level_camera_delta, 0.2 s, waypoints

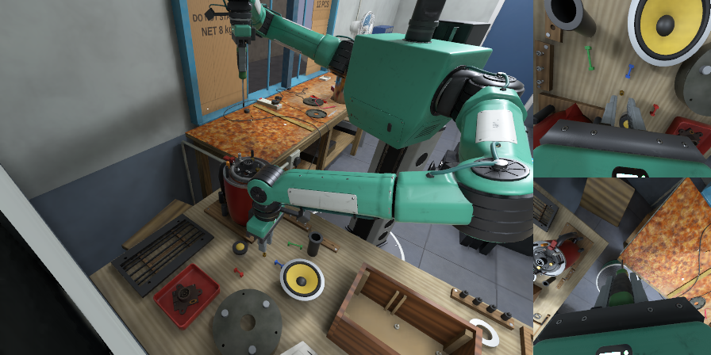R -78 200 876, 0 100 0, -22 0 97, 29. L 16 545 413, 1 100 0, -51 0 -86, 19. Base. Camera 602, 2 61 79, 100 -4 0

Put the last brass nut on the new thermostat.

R500500500500500500471 L501516501500500500500 B500500500
